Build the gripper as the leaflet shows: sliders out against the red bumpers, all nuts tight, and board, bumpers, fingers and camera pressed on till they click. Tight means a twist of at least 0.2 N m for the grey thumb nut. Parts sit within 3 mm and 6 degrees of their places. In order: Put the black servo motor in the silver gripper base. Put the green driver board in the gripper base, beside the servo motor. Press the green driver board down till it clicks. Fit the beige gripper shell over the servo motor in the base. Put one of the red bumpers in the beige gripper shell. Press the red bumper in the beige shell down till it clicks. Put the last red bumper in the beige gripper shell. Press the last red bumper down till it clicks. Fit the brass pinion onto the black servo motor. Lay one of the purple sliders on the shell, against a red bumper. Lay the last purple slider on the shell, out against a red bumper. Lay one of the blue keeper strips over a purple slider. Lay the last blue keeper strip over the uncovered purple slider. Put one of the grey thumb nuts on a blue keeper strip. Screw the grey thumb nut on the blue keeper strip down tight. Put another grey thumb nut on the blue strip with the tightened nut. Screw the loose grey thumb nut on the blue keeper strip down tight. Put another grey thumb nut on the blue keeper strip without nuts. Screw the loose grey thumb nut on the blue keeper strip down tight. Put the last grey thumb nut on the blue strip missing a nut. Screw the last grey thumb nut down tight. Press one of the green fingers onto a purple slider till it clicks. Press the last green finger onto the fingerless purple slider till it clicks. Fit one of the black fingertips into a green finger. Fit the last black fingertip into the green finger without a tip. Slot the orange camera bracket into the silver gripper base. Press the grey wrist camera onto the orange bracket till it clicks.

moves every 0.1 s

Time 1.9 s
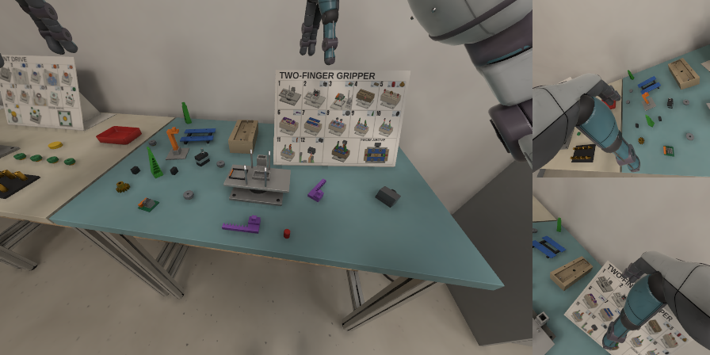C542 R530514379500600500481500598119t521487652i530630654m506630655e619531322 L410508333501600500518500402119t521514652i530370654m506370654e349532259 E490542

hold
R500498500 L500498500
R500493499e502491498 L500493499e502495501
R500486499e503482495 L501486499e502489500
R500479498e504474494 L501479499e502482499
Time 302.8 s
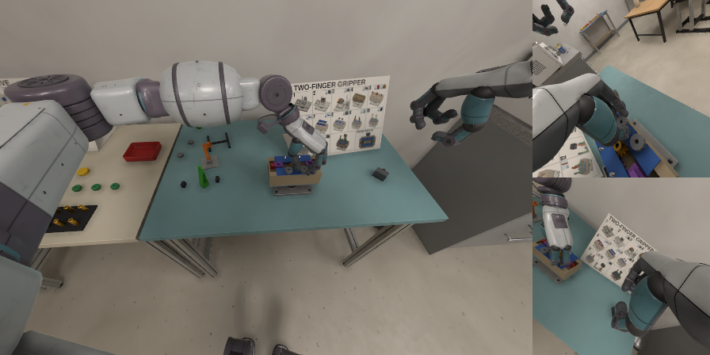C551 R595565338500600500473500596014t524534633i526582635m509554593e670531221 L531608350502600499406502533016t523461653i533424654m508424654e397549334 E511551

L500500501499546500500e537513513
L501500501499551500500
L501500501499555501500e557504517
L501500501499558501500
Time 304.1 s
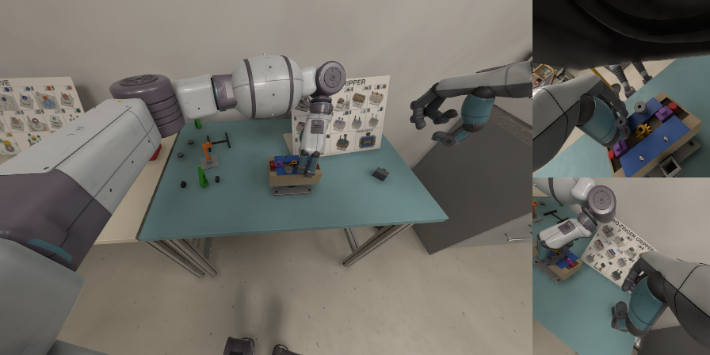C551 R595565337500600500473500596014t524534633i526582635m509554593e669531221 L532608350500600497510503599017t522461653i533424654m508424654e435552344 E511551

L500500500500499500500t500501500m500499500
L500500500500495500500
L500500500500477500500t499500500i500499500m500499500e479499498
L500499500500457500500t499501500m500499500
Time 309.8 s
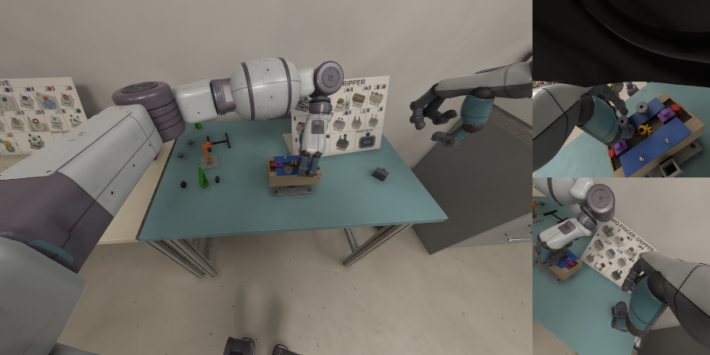C551 R595565338500600500473500596014t524534633i526582635m509554593e669531221 L532608350500600498499502600022t530464654i534418655m507425653e433555343 E511551

L497498500500446500500t492503500i499500500m501493502e444504490
L497497500500442499500t494501500m501497501
L498498499500443499500e439498484
L499500499500445498500t498499500
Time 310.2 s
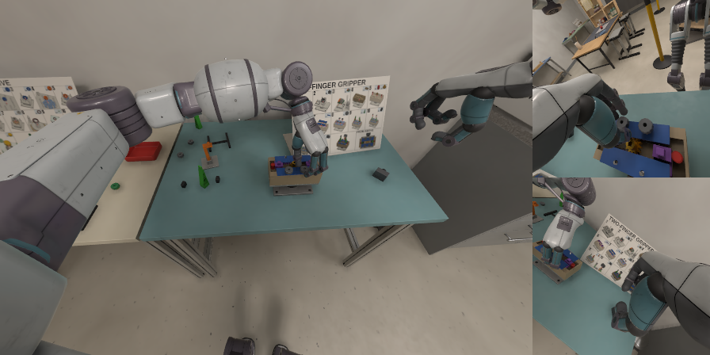C551 R595565338500600500473500596014t524534633i526582635m509554593e670531221 L532608350500600498430501571028t523467654i533418655m509418654e412556338 E511551

L500499500500450498500e452486485
L500501499500456498500e461479488
L499500499500460498500
L499501499500469498500
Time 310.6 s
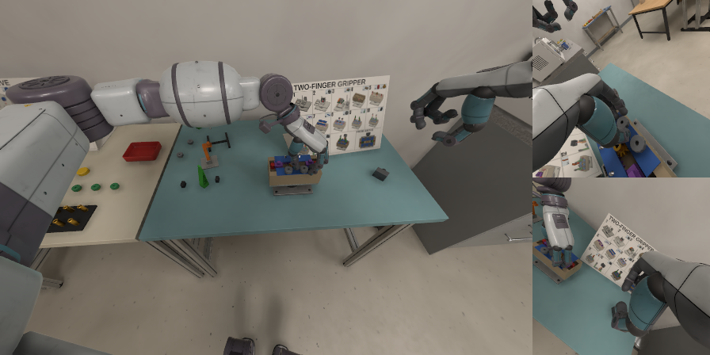C551 R595565337500600500473500596014t524534633i526582635m509554593e670531221 L531607350501600499401501516028t521466653i533418655m509418654e396548334 E511551

L500500499500484498500
hold
hold
hold
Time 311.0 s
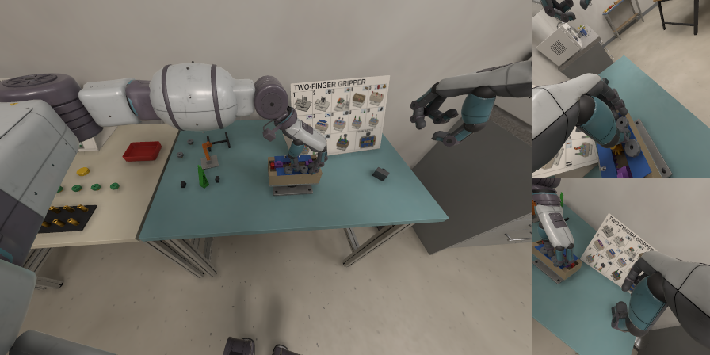C551 R595565337500600500473500596014t524534633i526582635m509554593e669531221 L531607350503600499400503502028t521466653i533418655m509418654e394548332 E511551

hold
hold
L499500500
L499500500
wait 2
Lt500496500i500505500m500503501
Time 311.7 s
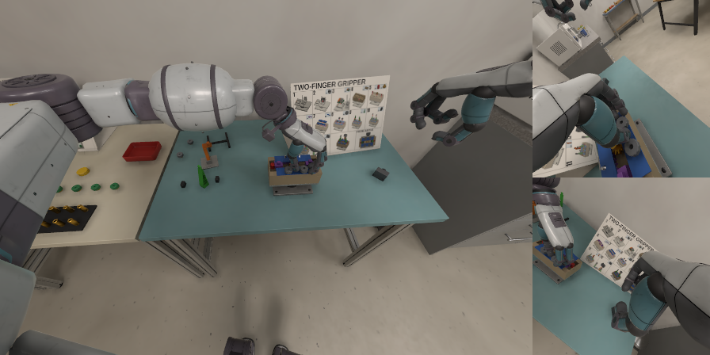C551 R595565337500600500473500596014t524534633i526582635m509554593e669531221 L531607350503600499400503502028t521466653i533418655m509418654e393548332 E511551

Lt500494500i500506500m500504501
L500500500500501500500i500507500m500505500
L500500500500504500500t500500499i500507499m500506499e502497501
L500500500500515500500t500498499i500503499m500502499e507509502
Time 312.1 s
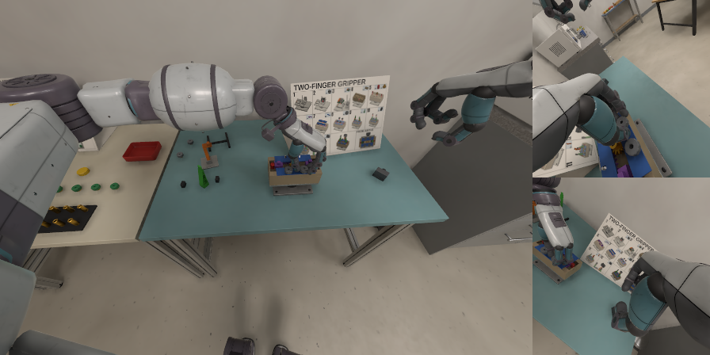C551 R595565337500600500473500596014t524534633i526582635m509554593e670531221 L531607350503600499400503504020t521463654i534424655m509422655e394547332 E511551

L500500501500528500500t501487497i499506498m500505498
L500501501500536500500t502477493i498510496m499509496
L500500501500542500500t502471490i498514495m499512495
L501501500500547501500e543510515
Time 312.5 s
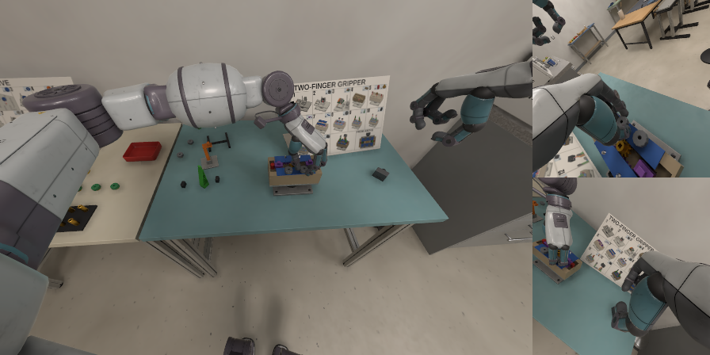C551 R595565337500600500473500596014t524534633i526582635m509554593e670531221 L531608350503600499412503548015t525460653i534424655m508424654e402554335 E511551

L501501500500553501500t498475491i497516494
L502500499500557502500t494476492e561500517
L501500499500560502500t490477491
L501500499500560502500e564491512
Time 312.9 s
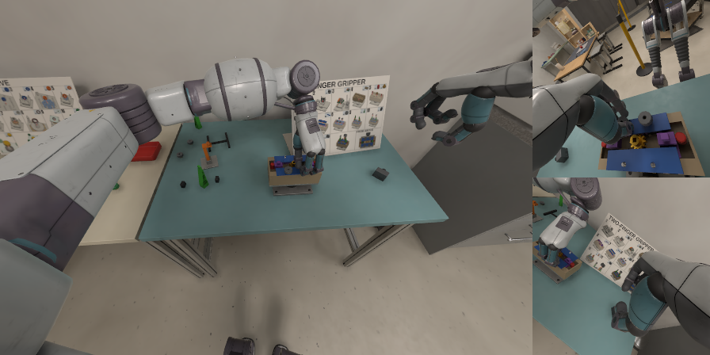C551 R595565337500600500473500596014t524534633i526582635m509554593e669531221 L531608350503600498469503595012t533457652i534424655m507426653e423556341 E511551

L501500500500546502500t486478491
L500500500500524502500t484478492m501507497
Lt482480492i498513496m501509496
hold
